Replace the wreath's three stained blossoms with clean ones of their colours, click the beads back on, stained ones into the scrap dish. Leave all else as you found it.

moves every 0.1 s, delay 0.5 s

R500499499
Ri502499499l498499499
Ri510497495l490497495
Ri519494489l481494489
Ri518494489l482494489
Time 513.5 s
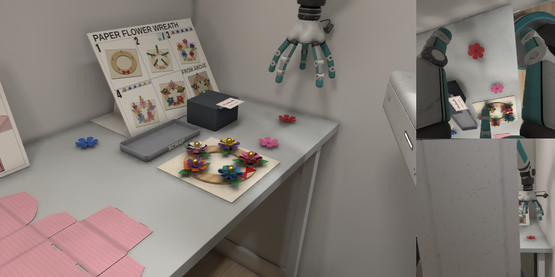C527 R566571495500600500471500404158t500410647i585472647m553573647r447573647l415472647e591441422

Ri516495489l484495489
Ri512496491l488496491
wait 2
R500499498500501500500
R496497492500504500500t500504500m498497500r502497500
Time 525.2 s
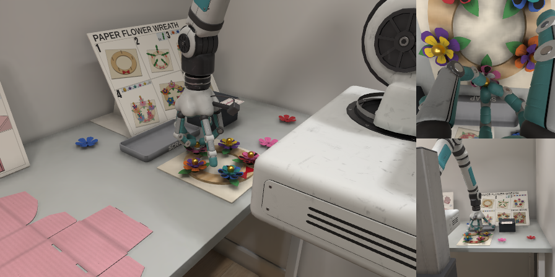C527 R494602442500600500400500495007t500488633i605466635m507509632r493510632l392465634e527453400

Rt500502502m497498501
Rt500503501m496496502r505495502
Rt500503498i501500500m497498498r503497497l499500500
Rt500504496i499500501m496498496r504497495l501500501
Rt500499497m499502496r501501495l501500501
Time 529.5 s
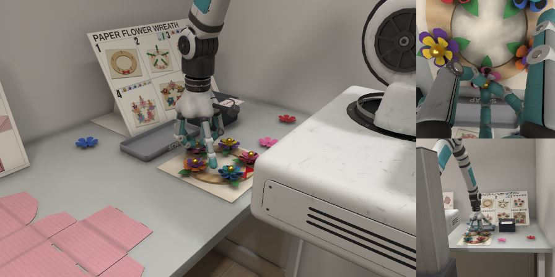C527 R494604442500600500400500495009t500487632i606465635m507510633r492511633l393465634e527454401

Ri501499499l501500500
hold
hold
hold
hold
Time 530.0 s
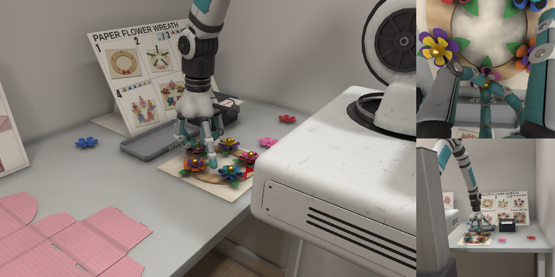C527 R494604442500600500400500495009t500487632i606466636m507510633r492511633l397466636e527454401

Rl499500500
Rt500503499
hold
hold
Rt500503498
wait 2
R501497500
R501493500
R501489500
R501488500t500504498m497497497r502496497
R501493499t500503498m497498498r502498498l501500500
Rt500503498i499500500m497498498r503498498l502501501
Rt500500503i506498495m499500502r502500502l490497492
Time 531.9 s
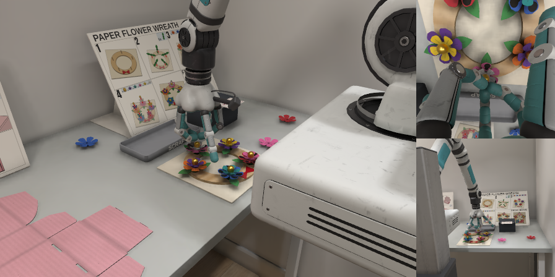C527 R494599442500600500400500495002t500493629i606465635m506506630r493508631l398467637e528451398

Rt500497498m500503496r500503496
Rt500491499m504508497r496508498
Rt500487500m506511499r495509499
Rm505508500
hold
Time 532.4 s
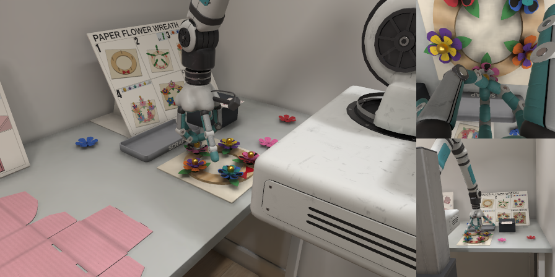C527 R494599442500600500400500495000t500493634i611464631m506505636r494506635l387463629e528451398

Rr499502500
R501498500
R501495501
R501493500
R501495500
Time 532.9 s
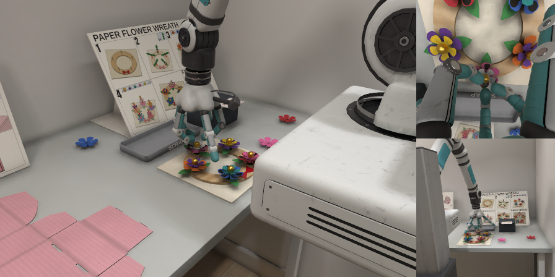C527 R494599442500600500400500495021t500481632i611464631m511515632r489515632l387463629e528451398

hold
hold
R501507500
R500514501
R500513501
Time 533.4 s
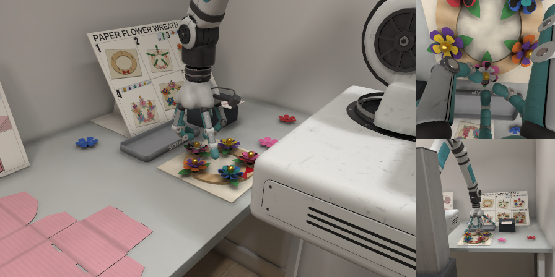C527 R494598442500600500400500495023t500480632i611464631m512516632r488516632l387463629e529450397

R500508500
R501503499
hold
hold
hold
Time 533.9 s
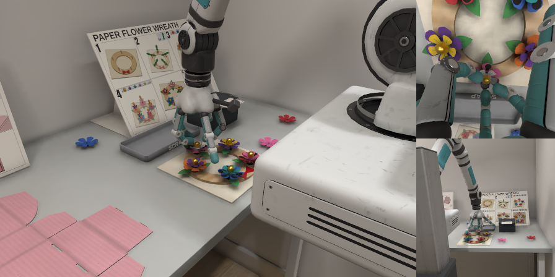C527 R494602443500600500400500495023t500480632i611464631m512516632r488516632l387463629e528452399

Rt500503500m498498500r502497500
R500499499t500505500m497496500r503496500
Rt500505500
R501500499t500505500m497496500r503496500
Rt500505500m497496500r503496500
Rt500505500m497496500r503496500
Rt500499500m497496500r503496500
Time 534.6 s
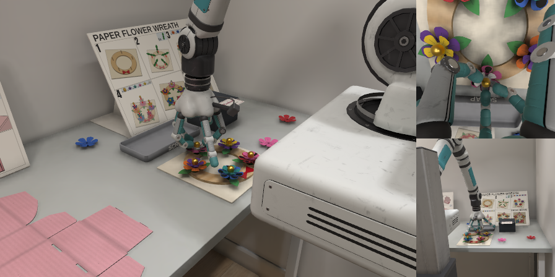C527 R494603442500600500400500495021t500481632i611464631m511515633r489515633l387463629e527453400

Rt500502498m499498498r501498498
Rt500504496i500501500m498498496r502497496l502501502
Rt500505497i498501501m498499497l503501503
Ri498501502r502498498l504501503
Rl503501503
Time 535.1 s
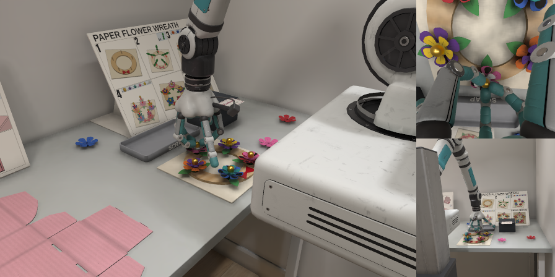C527 R494603442500600500400500495009t500487633i611464631m508510634r492510634l387463629e527453400

Rm498498498r502497498
Ri501500499l503501503
Rl501500501
hold
Ri498500501
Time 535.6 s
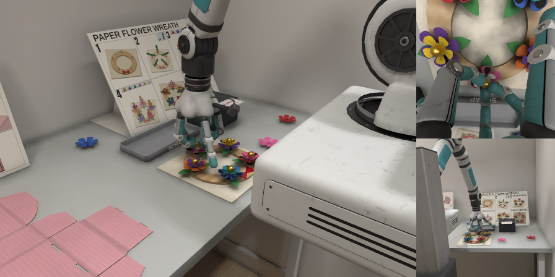C527 R494603442500600500400500495009t500487632i607465635m508510632r493510633l391465632e527454400

hold
Ri497501502
hold
hold
hold
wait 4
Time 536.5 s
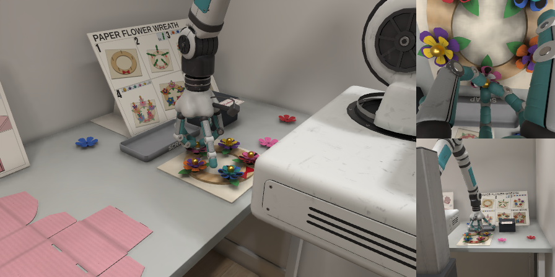C527 R494603442500600500400500495009t500487632i605466636m508510632r493510633l392465634e527454400

hold
R500497499
R500493499
R501490500
R501488500t500505496m498498498r503497497
R501493500t500503498i499500501m498498498
Rt500502499i498500502m497497499r503497498l501500501
Rt500499503i508497493m499500502r502499501l495499495
Rt500501503m498499502r503498501
Rt500502503m497498502r504497502
R501499499t500504501m496497502r505496502
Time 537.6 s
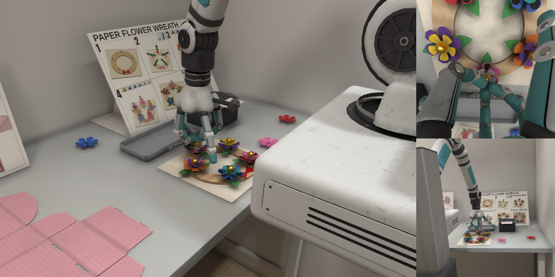C527 R494599442500600500400500495003t500491630i605466636m507508631r493508631l392465634e528451398

Rt500502498i501500500m497498498r503498497l499499500
Rt500503496i499500501m496498495r504497494l501500501
Rt500498497m499502496r501501495
Rt500491500i500500501m503508499r497507498l501500501
Rt500487501i501500499m505510500r495510499
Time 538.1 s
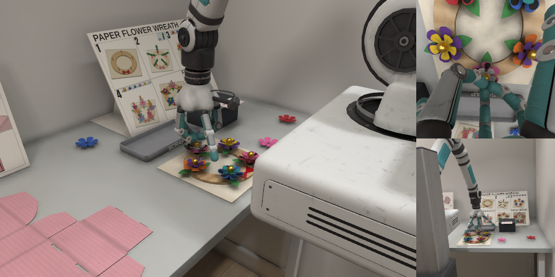C527 R494599442500600500400500495000t500493633i612463629m507506634r494506635l388464629e528451398

Rm505509501l496499496
Rr496506501l498499498
Ri503499497r498503501
R501498500l498499498
R501495500
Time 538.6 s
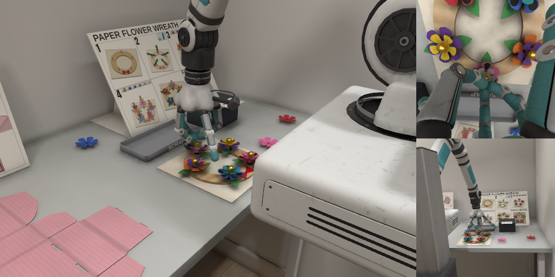C527 R494599442500600500400500495007t500488632i613463629m508509632r493509632l390464632e528451398

R501493500l499500499
Ri502499498
hold
hold
Ri500500499
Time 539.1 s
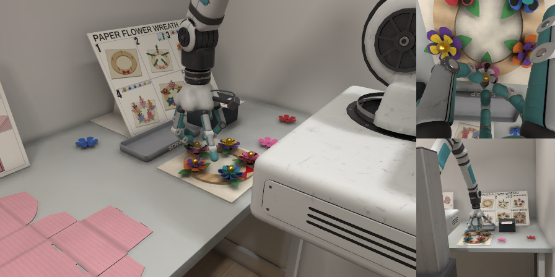C527 R494599442500600500400500495023t500480632i611464631m512516633r488516633l388463630e529451398

R501501499
R501508499
R501513500i502500498
R501511501i502499498
R501507500i502499498
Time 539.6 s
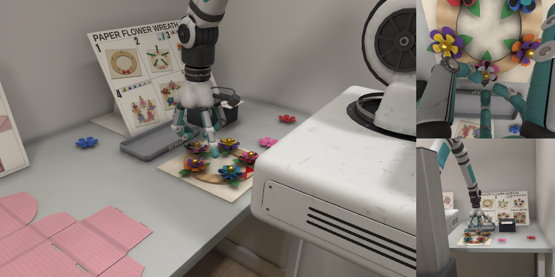C527 R494598442500600500400500495024t500480632i613463629m512516633r488516633l389464631e529450398

hold
Ri504499496
hold
hold
R501500499t500502500m498498500r501498500
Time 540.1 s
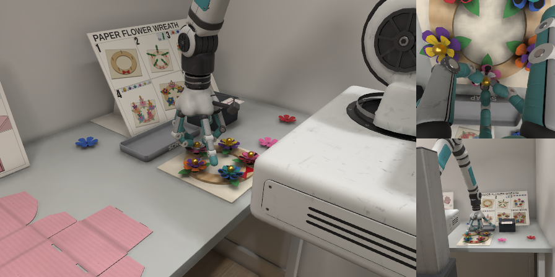C527 R494603442500600500400500495024t500480632i609464633m512516633r488516633l389464631e527453400

R502500499t500505500m497496500r503496500
Rm497496500
R501500500t500505500m497496500r503496500
Rt500505500m497496500r503496500
Rt500505500m497496500r503496500
Rt500501500m497495499r500500499
Rt500503497i503499497m498497497r502497497l499500499
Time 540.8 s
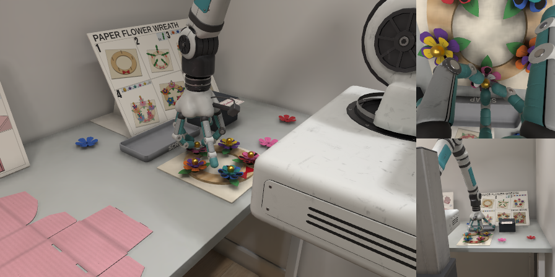C527 R494603442500600500400500495018t500483632i609464632m510514633r490514633l389464631e527453400

Ri501500499l501500501
Ri500501500l502501502
Ri499500501l502501502
Ri499500501l503501502
Rt500504497i499500501m498497497r503496497l504501503
Rt500505497i498501501m497496497l503501503
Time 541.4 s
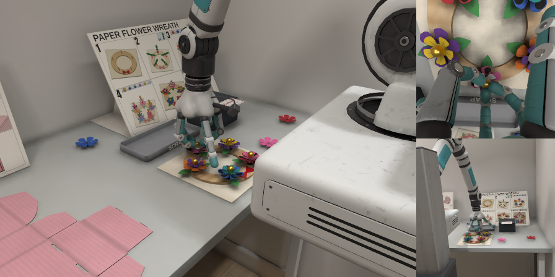C527 R494603442500600500400500495009t500488632i609464632m507510633r492511633l389464631e527453400

Rt500505496i497501502m497496496l506502505
Rt500506496r504495496l506502505
Ri494502504m496495496l504501503
Rt500507495i494502504m496495495r504494495l501500500
Ri494502504m496494495
Rt500508494i494502503m495494494r505493494l499500499
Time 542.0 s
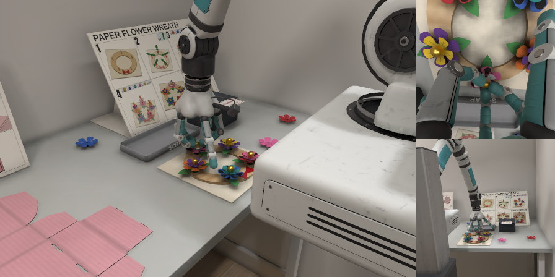C527 R494603442500600500400500495009t500488632i604466637m507510633r492511633l395466636e527453400

Ri495502503m495493494
Ri495502503r505492494l497499498
Rt500509493i495502503l497499498
Ri496501502m494493493
hold
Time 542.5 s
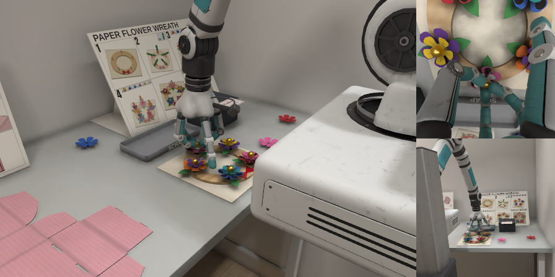C527 R494603442500600500400500495009t500488632i598468641m507510633r492511633l402468641e527453400

Ri498500501
R501496500
R501492500
R501488500
R501488500
R501493499
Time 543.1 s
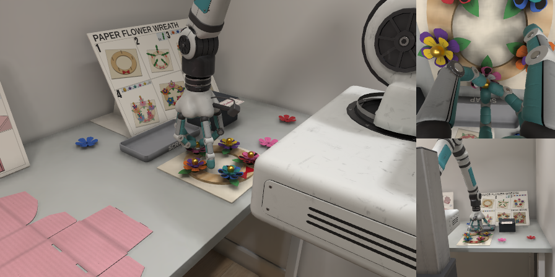C527 R494603442500600500400500495009t500488632i590471645m507510633r492511633l402468641e527453400

hold
R501499500
hold
R500498499m495493494l499500499
R496491494t500507495m496495496r504494496
